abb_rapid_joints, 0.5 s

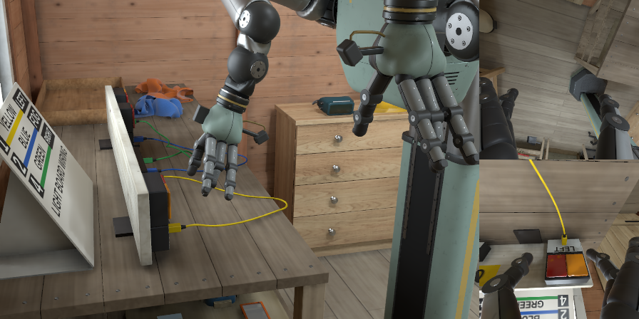R joints 109 1 -111 100 -71 -9 103, 542 45 137, 41 -3 -91, 8 100 1, 87, tips 0 -52 145, 23 102 129, 0 52 147, -23 102 129. L joints -6 145 -5 108 -54 47 -145, 435 470 325, 0 0 -100, 0 -100 0, 126, tips 0 76 145, 23 -101 130, 0 -74 147, -23 -101 130. Torso joints 731. Base. Camera 889 1013 541, -38 -86 -34, -92 40 1
T_ROB_R: MoveAbsJ [108.7,0.6,-111.1,99.9,-71.4,-9.0,103.0], vmax, fine, tool0;
T_ROB_R: g_MoveTo 86.7;
T_ROB_R: Set_thumb [0.0,-52.5,145.0];
T_ROB_R: Set_index [23.0,102.4,129.3];
T_ROB_R: Set_middle [0.0,51.9,147.2];
T_ROB_R: Set_ring [-23.0,102.1,129.2];
T_ROB_L: MoveAbsJ [-6.2,145.4,-5.0,108.4,-53.6,46.6,-144.8], vmax, fine, tool0;
T_ROB_L: g_MoveTo 126.1;
T_ROB_L: Set_thumb [0.0,75.5,145.0];
T_ROB_L: Set_index [23.0,-101.3,130.4];
T_ROB_L: Set_middle [0.0,-74.1,146.5];
T_ROB_L: Set_ring [-23.0,-101.3,130.4];
Set_torso [730.8];
Set_base [0.0,0.0,0.0];

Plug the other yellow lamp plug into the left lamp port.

T_ROB_R: MoveAbsJ [115.5,4.3,-109.7,105.1,-70.6,1.6,103.0], vmax, fine, tool0;
T_ROB_R: g_MoveTo 126.1;
T_ROB_R: Set_thumb [0.0,-73.7,146.2];
T_ROB_R: Set_index [23.0,102.4,129.2];
T_ROB_R: Set_middle [0.0,73.8,146.7];
T_ROB_R: Set_ring [-23.0,102.2,129.1];
T_ROB_L: MoveAbsJ [-6.3,145.3,-5.0,108.5,-53.5,46.5,-144.7], vmax, fine, tool0;
T_ROB_L: Set_thumb [0.0,75.7,144.9];
T_ROB_L: Set_index [23.0,-103.0,128.7];
T_ROB_L: Set_ring [-23.0,-103.0,128.7];
